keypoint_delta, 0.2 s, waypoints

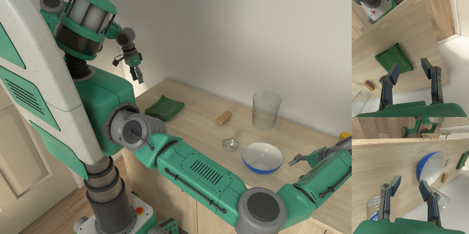R 358 732 646, -34 81 48, -48 -58 66, 45. L -237 677 1233, 12 99 -8, -58 13 80, 50. Base. Camera 837, -4 60 80, 100 7 0

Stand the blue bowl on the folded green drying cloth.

R461530540498500500498500500 L500500501500499500500499500 B500500500
